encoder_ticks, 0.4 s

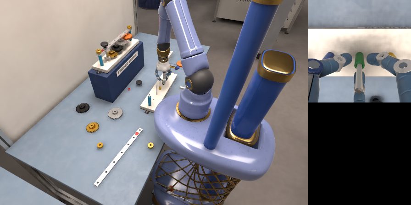R joints 35 38 -11 120 12 24 -117, 335 -273 59, -3 -1 -100, 46 89 -2, 27, tips 0 -22 147, 18 11 146, -18 10 147. Torso joints 589. Base. Camera -44 604 822, 32 -62 -71, -89 -45 0
2441,2480,1925,3412,2189,2324,717,27,0,-22,147,18,11,146,-18,10,147,589,0,0,2048

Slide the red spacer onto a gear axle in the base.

2430,2374,1905,3417,2162,2418,731,76,0,-48,146,42,24,146,-41,24,147,589,0,0,2048
